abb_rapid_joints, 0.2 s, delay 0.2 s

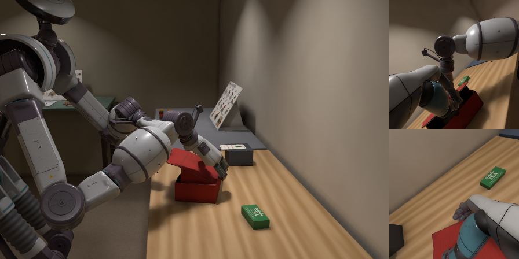R joints 48 35 -21 116 39 -82 102, 721 -150 108, 19 76 -62, 65 -58 -50, 86, tips 21 7 153, 30 109 154, 8 117 154. L joints 57 30 -58 134 12 -62 36, 543 -122 141, 34 -33 -88, -63 61 -47, 0, tips 22 -55 151, 34 -61 154, 7 -54 149. Torso joints 456. Base. Camera 499 -1501 566, 11 97 -23, 99 -12 0
T_ROB_R: MoveAbsJ [48.0,34.7,-21.3,116.0,39.4,-82.1,102.0], vmax, fine, tool0;
T_ROB_R: g_MoveTo 85.9;
T_ROB_R: Set_thumb [21.3,6.8,153.1];
T_ROB_R: Set_index [30.1,109.1,154.3];
T_ROB_R: Set_middle [8.1,117.2,154.2];
T_ROB_L: MoveAbsJ [56.9,30.4,-57.9,134.5,12.1,-61.8,35.6], vmax, fine, tool0;
T_ROB_L: g_MoveTo 0.0;
T_ROB_L: Set_thumb [21.7,-55.4,151.1];
T_ROB_L: Set_index [34.5,-60.8,153.6];
T_ROB_L: Set_middle [6.8,-53.6,149.1];
Set_torso [455.8];
Set_base [0.0,0.0,0.0];

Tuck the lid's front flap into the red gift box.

T_ROB_R: MoveAbsJ [47.9,34.6,-21.3,116.3,39.7,-82.9,102.7], vmax, fine, tool0;
T_ROB_R: g_MoveTo 67.1;
T_ROB_R: Set_thumb [21.5,7.5,153.1];
T_ROB_R: Set_index [30.1,109.3,154.2];
T_ROB_R: Set_middle [4.6,98.3,153.5];
T_ROB_L: MoveAbsJ [52.6,30.7,-57.6,129.8,6.9,-51.9,35.4], vmax, fine, tool0;
T_ROB_L: Set_thumb [24.6,-77.8,140.7];
T_ROB_L: Set_index [28.3,-45.8,145.9];
T_ROB_L: Set_middle [6.9,-54.5,149.1];
